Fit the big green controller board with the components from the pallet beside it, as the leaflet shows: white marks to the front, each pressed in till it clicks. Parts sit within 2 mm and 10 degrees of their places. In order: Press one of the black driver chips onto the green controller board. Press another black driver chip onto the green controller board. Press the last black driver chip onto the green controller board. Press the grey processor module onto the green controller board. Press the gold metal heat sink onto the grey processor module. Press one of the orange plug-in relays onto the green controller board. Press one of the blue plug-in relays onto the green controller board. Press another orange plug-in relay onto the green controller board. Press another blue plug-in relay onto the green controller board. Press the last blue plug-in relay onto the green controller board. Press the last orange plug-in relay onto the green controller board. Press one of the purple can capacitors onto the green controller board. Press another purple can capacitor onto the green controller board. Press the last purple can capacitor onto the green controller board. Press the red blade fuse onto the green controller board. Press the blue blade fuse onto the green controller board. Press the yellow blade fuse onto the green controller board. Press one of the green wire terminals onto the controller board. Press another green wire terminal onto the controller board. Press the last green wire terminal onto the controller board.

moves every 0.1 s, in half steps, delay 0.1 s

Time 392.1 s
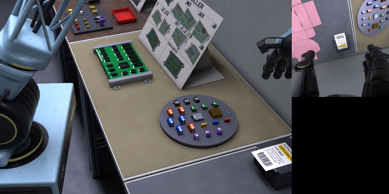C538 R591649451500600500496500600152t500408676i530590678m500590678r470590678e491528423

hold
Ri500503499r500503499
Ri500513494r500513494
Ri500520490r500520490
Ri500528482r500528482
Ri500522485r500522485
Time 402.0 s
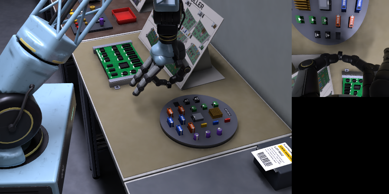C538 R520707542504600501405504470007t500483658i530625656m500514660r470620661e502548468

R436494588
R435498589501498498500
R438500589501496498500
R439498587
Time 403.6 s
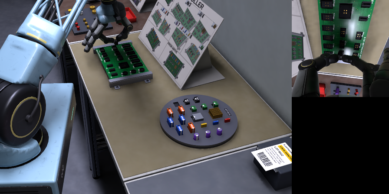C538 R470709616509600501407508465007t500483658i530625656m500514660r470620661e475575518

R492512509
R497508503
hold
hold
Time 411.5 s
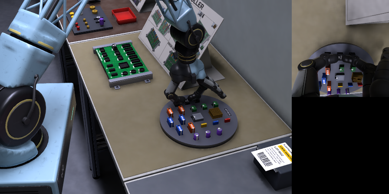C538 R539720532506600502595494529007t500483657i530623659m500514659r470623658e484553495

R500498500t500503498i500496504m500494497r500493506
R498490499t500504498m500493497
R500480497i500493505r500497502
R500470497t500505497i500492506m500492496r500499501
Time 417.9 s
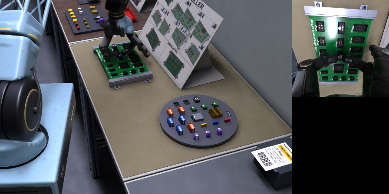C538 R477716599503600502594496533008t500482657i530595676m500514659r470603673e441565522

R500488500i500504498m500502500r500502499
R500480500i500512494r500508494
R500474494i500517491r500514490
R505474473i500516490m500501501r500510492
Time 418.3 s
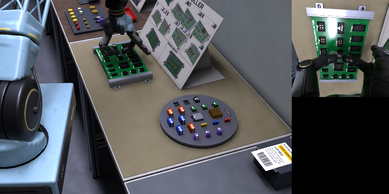C538 R477713599503600502594496533011t500481657i530602673m500516659r470607671e440564521

R513476448i500516489r500509493
R522482422i500513490r500512490e505454463
R523486404m500501500
R527490400i500504496r500512490
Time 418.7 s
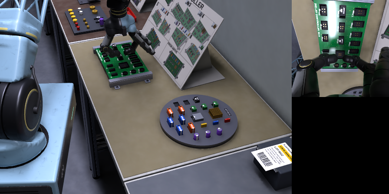C538 R480708586503600503594496533012t500481657i530622660m500516660r470615665e441556515

R532492401i500503497r500507494
R536494402i500504496
R538494403r500504496
R542496404497502500500
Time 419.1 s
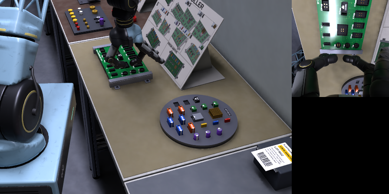C538 R487707565503600503594496533013t500481657i530621660m500517660r470622660e446546505

R546496405
R552496411497502500500r500503497
R558496413497502500500
R567498421497502500500r500503497
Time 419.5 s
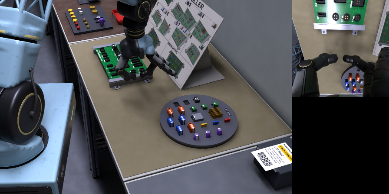C538 R498706545503600502595496532013t500480657i530621660m500517660r470621661e454540496

R574500429497502500500
R585502443498502499500
R593504456r500503497
R599508474
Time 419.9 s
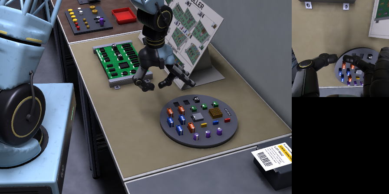C538 R515706530504600501595496531013t500480657i530621660m500517660r470620662e465538489

R603510490r500503497
R599514508r500503497
R588518520r500506494e546542520
R571522524e537540524
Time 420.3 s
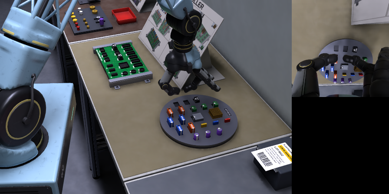C538 R538709530503600501595497530013t500480657i530621660m500517660r470617663e480546489

R554522523e530536520
R537520515
R519518508
R508512506
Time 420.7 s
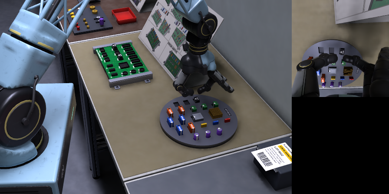C538 R547714533503600500595497530013t500480657i530621660m500517660r470619662e485552492

R502508501
hold
R498502499
hold
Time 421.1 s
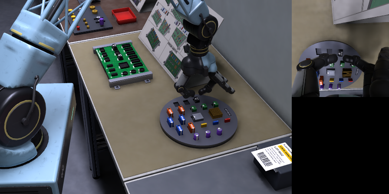C538 R547715534504600501595496530013t500480657i530621660m500517660r470619662e486554493

R500500500
R500502500
R503510500500502500500
R504518501500504500500
R504518501
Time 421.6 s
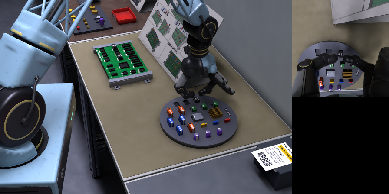C538 R548717534504600501595496529013t500480657i530621660m500517660r470619662e487555494

R500516500
R498512499
R500508500
hold
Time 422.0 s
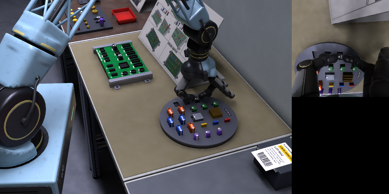C538 R548720534504600501596496529013t500480657i530621660m500517660r470619662e488557495

R500500500
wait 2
Rt500503500i500504497m500497500
Rt500505500m500495500
hold
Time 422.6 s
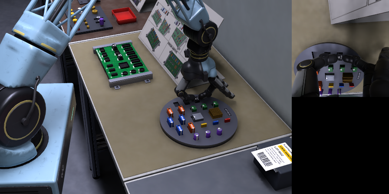C538 R548720534504600501596496529011t500481657i530623659m500516660r470619662e488557495

Rt500501500i500501499m500498499
Rt500502499i500497503m500496497r500503497
Rt500503498i500494505m500494497r500502498
R500498500m500495498r500501499
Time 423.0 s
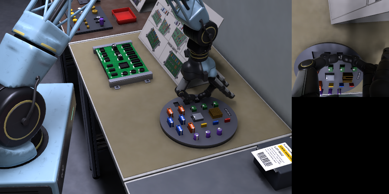C538 R548720534504600501596496529007t500483658i530623658m500514660r470618663e488557495

R498490499r500502499
R500480497i500496503r500502498
R501472498t500504498i500494504m500494497r500501499
R500470500i500493505m500493497r500498502
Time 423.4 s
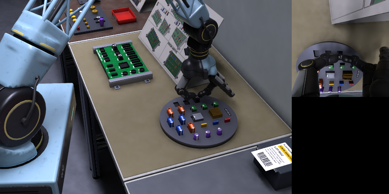C538 R548717534504600501596496529007t500483658i530617663m500514660r470617663e488556494

R500472500t500505497i500492505r500493505
R500480500i500492505m500492496r500492505
R500488500t500506497i500492505m500491496r500493505
R500494500i500492505r500492505
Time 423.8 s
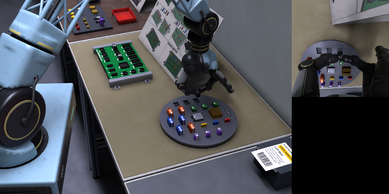C538 R548712534504600501596496529007t500483658i530608669m500514660r470610668e485552493

Ri500492505r500492505
Ri500492504m500492496
Rt500505497r500495503
Rm500493496r500496502
